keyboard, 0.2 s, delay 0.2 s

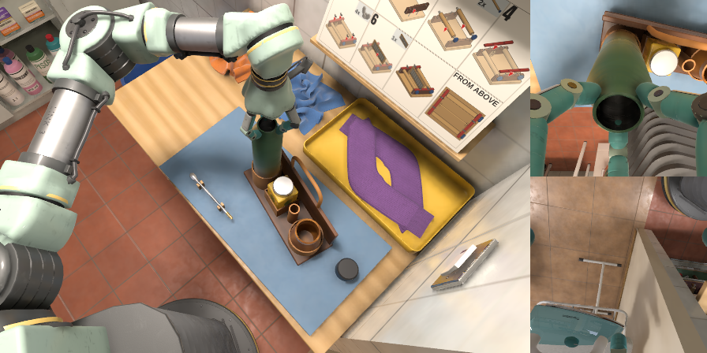R 210 607 -403, 0 100 0, -36 0 93, 142, tips 0 -82 147, 71 41 147, -71 41 147. L 4 608 381, -1 100 1, 94 2 -33, 34, tips 0 25 145, 21 -13 145, -22 -13 145. Base. Camera 891, 0 92 40, 100 0 0

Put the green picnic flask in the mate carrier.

L> d1 f31 x15
